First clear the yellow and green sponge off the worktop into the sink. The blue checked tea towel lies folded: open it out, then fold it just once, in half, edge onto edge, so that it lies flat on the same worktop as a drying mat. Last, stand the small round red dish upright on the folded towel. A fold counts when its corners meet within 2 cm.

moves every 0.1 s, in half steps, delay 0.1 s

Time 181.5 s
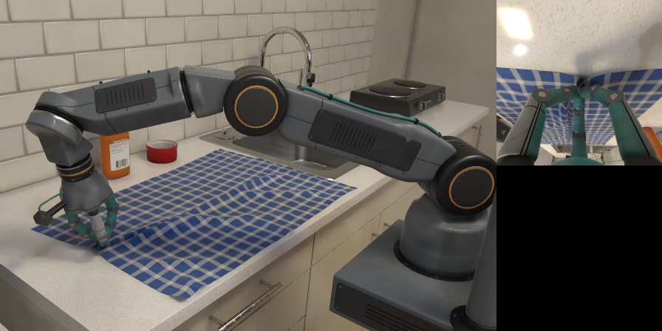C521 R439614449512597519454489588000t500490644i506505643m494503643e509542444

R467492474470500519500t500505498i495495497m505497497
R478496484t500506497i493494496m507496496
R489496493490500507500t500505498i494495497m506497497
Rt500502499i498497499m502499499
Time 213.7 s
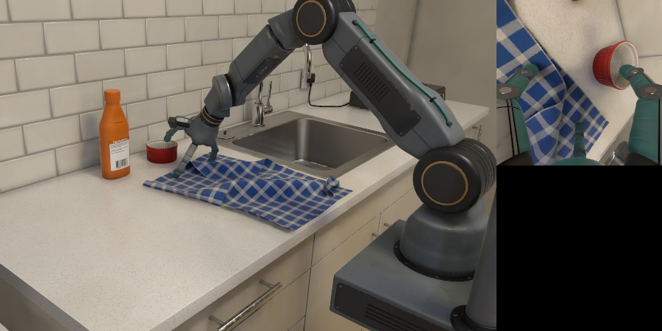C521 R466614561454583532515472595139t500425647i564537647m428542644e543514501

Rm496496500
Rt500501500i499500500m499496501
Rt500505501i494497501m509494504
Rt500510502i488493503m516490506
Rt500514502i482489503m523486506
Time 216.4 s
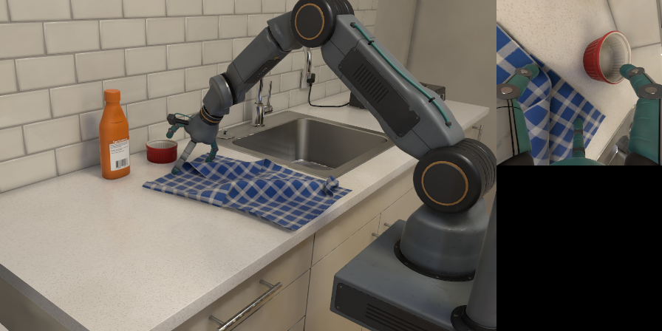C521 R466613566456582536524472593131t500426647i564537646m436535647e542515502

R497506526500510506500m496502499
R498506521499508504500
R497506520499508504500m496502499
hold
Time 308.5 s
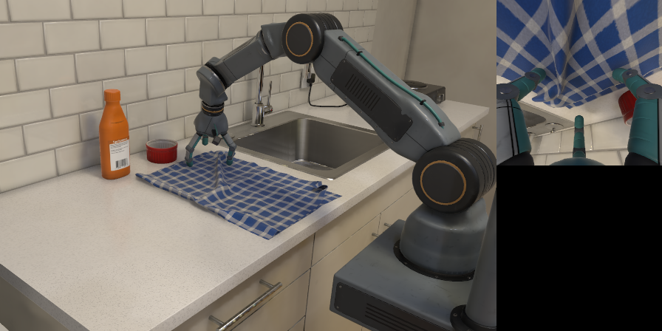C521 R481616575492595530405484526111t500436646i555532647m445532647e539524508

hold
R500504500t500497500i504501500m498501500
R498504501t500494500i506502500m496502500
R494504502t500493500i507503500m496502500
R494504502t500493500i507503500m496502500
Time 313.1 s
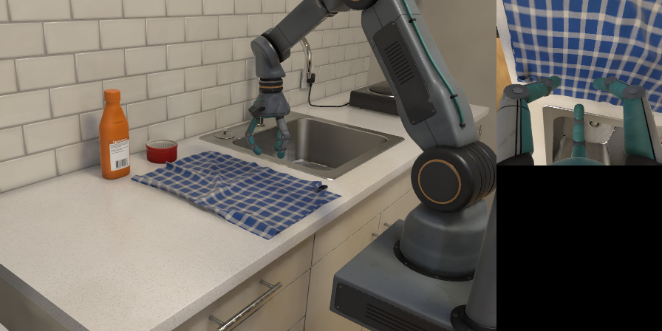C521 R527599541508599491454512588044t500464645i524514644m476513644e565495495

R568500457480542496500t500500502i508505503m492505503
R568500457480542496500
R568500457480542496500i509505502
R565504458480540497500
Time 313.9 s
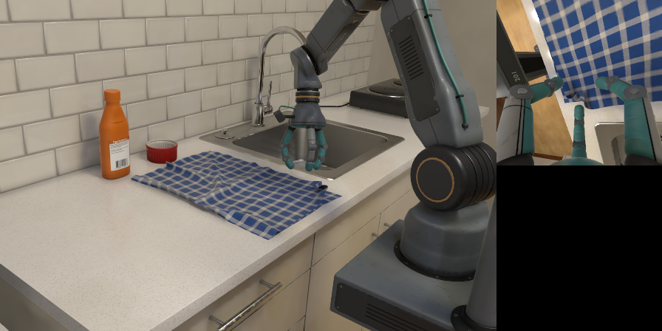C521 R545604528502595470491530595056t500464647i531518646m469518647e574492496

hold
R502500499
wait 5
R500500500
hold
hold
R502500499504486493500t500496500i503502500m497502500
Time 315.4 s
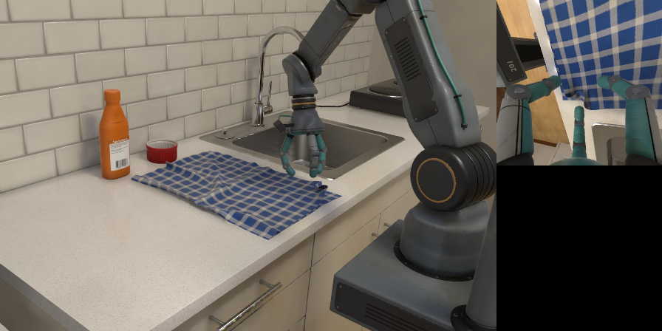C521 R547606528516596476477527593063t500460647i534520646m466520647e570493495

R508502498513458480500
R508502498513458480500
R510504497513456480500
R510504497513456480500
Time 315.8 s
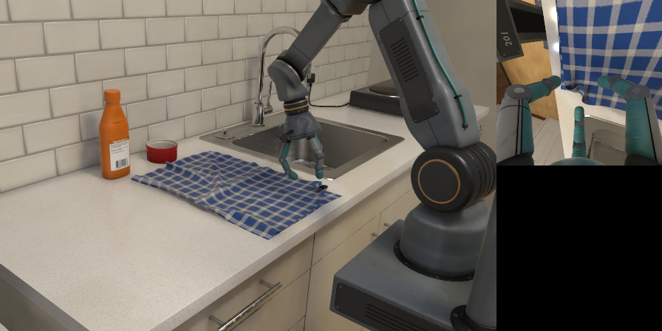C521 R548607528530595488460524588063t500460647i534520646m466520647e567493493

R508504498515458479500
R508506498515458481500
R506508498513458481500
R508514498510464484500
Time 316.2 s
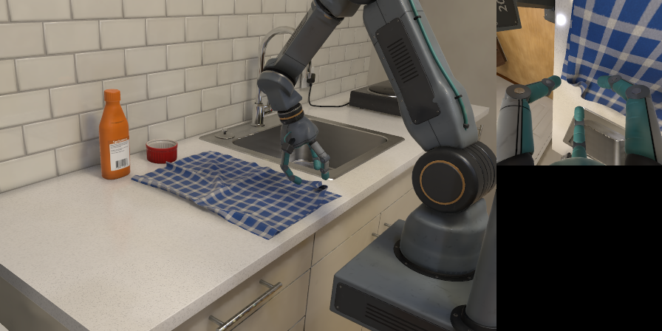C521 R550608528542591504441524577063t500460647i534520646m466520647e562493489

R510520497509472487500
R515526500506484492500
R520528504
R530522510
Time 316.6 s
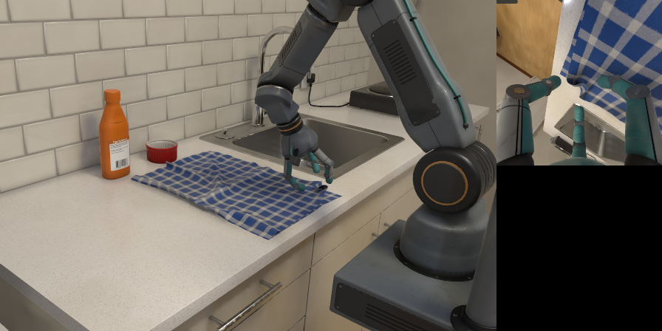C521 R552611528547587515432525569063t500460647i534520646m466520647e559494487

R539512513
R548502515
R549498517
R551498516
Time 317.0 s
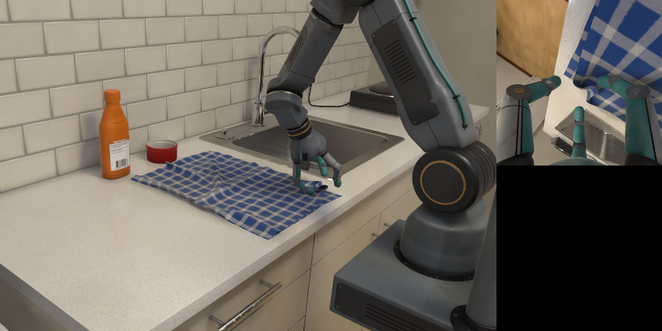C521 R558614530547587516432525568063t500460647i534520646m466520647e560494490

R549498519
R551498516
R551498516
R551498516
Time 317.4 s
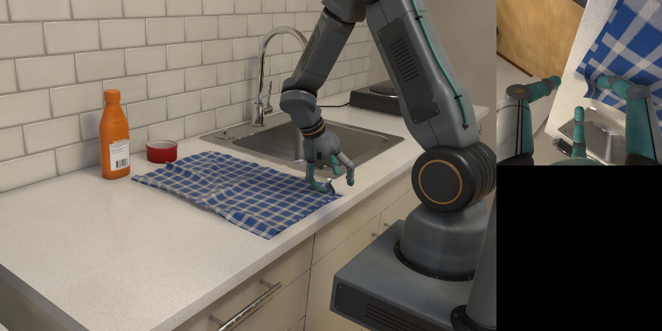C521 R567614533547587516431525568063t500460647i534520646m466520647e565493491

R546500515
R533500511
hold
R507498502
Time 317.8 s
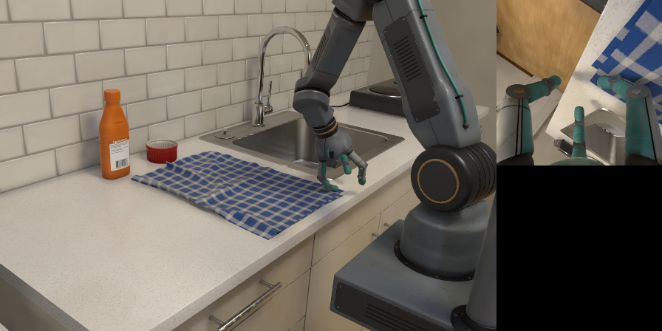C521 R574614536547587515432525569063t500460647i534520646m466520647e569492493

hold
hold
hold
R505496503498500507500
R510494505494500516500
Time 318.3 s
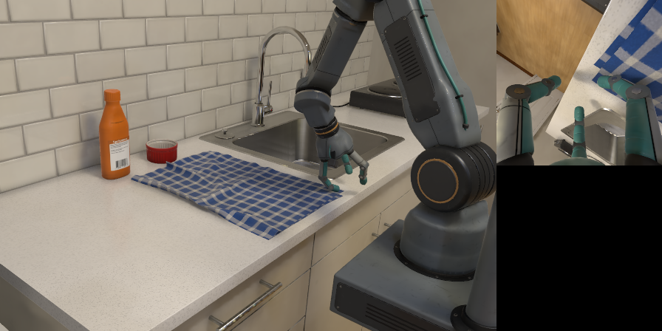C521 R574614536547587516432525569063t500460647i534520646m466520647e570492493

R517496509491500526500
R520500511488500531500
R518506511490500528500
R516510510492500523500
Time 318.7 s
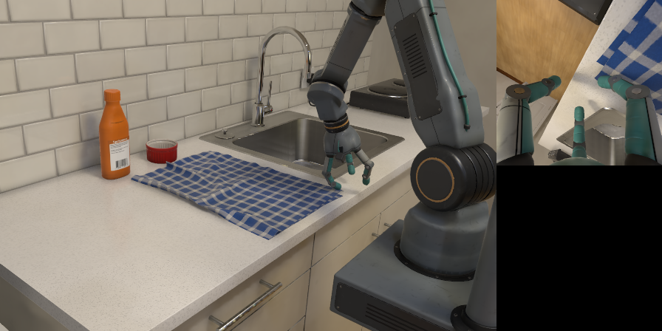C521 R577614537534593511428518567063t500460647i534520646m466520647e576490493

R508516506
R505518503
R500514500
hold
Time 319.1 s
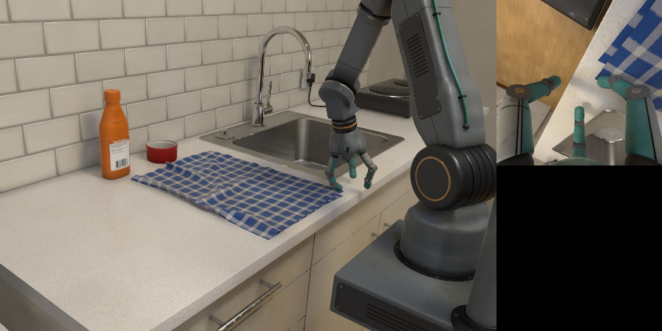C521 R578616538527596509427514567063t500460647i533520646m466520647e580489495

R502504499500500500500
R502504499i503501502
hold
Ri504501502
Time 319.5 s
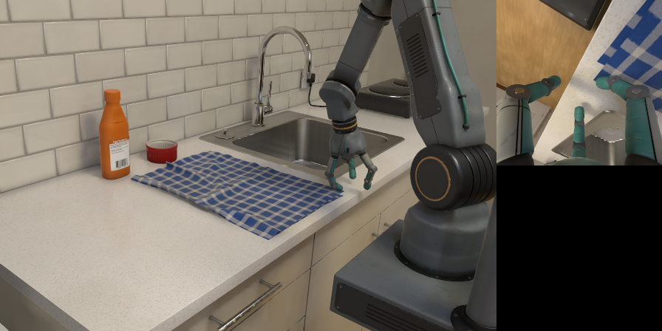C521 R578616538526596509427514567062t500460647i532519646m466520647e580490495

R501504496i505502502
R499504490
R499504482i506502502
R498502478
R498502478i509502503
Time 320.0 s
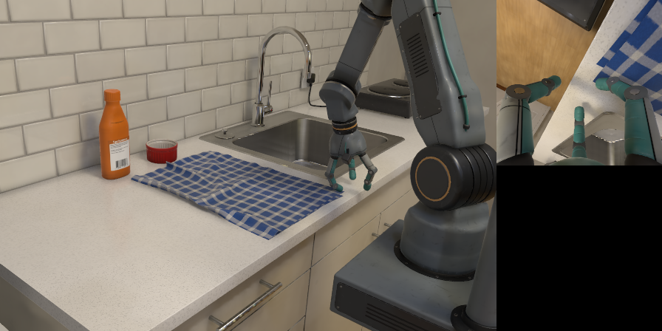C521 R577617536526596509427513567061t500460647i530519646m466520647e580489494

R496502478i510502503
R496504480i511502503
Ri512502502
R500504494i513503502
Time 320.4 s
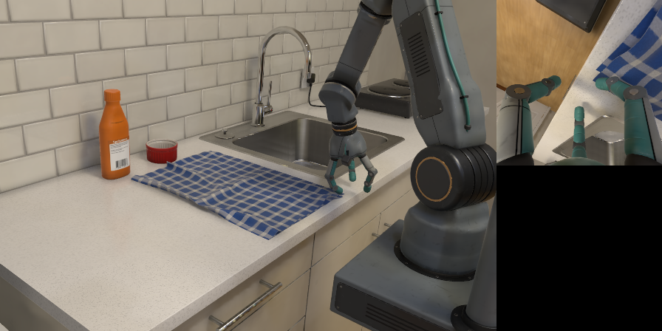C521 R576616533526596509427513567061t500460647i530519646m466520647e579488492

hold
Ri514503502
hold
Ri514504502
R502494499i514504502
R502484501i514504502
R510484512i513504501
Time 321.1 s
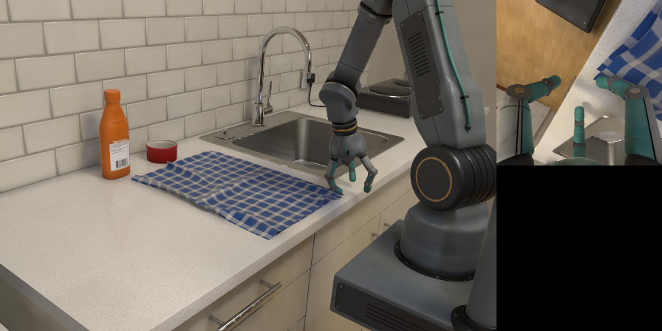C521 R576616533526596509427513567063t500460647i534519647m466520647e580488492

R518490524i507503500
R522498531i495500499
R521506529i490498499
R516506518i490497499
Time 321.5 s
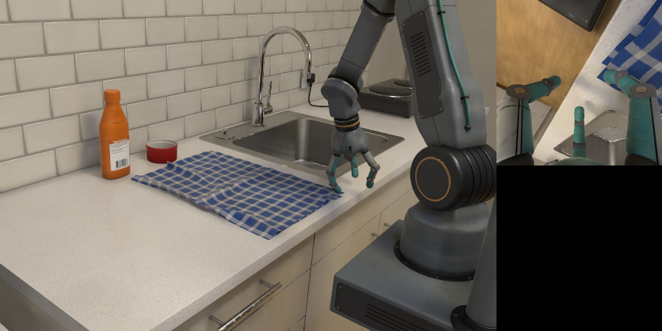C521 R579614536526596508427514567071t500460647i545523648m466520647e581488492

hold
R503500503
hold
Ri499500500
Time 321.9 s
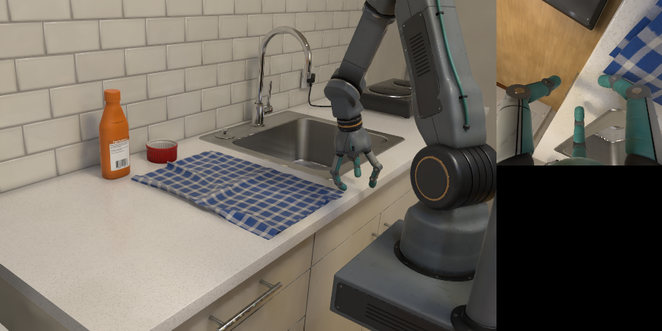C521 R581615538527596508427514567064t500460647i536520647m466520647e582489494

hold
R496494501502502501500t500502499i498499499m502499499
R490482501505506503500t500506499i492496498m508495498
R480478502512514505500t500502500i497499500m503498500
R470484503517522507500t500506499i492495498m508495498
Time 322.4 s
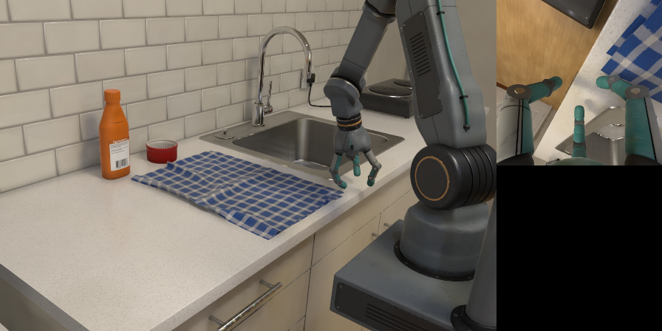C521 R580614538526596510428512569055t500464646i531518646m470517646e582488493

R461494503521526508500t500500501i501500501m498501501
R457500504524528510500
R457500502524530510500
R457502502524530510500t500499500
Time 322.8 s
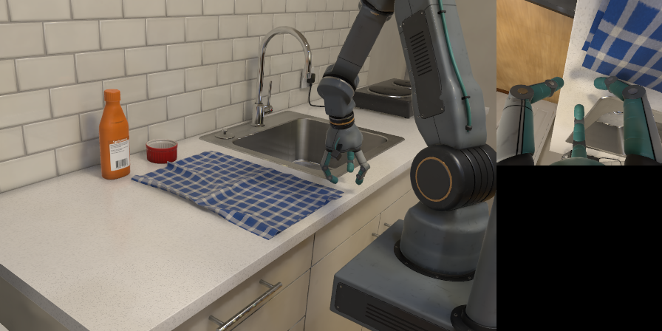C521 R573613539524595518439500580054t500464647i530517646m470517646e580487490

R457502502524530510500i501501500
R456502505524530510500
R463502503521526508500
R476500503
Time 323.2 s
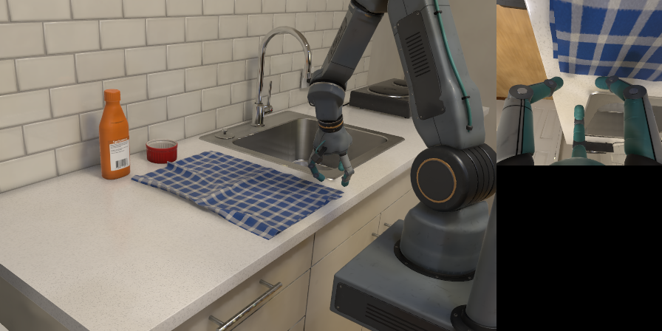C521 R566613540523593527455485588056t500464647i532518647m469518647e576488489

R490500501505508503500
hold
hold
hold
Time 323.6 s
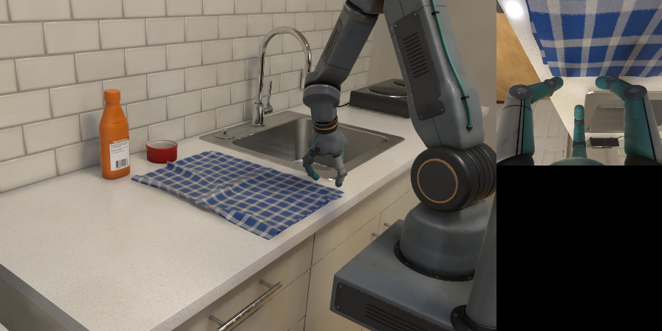C521 R563613541523593529460481590056t500464647i532518647m469518647e574488488

R506510500
R508522500500502500500
R508528500
R504524499
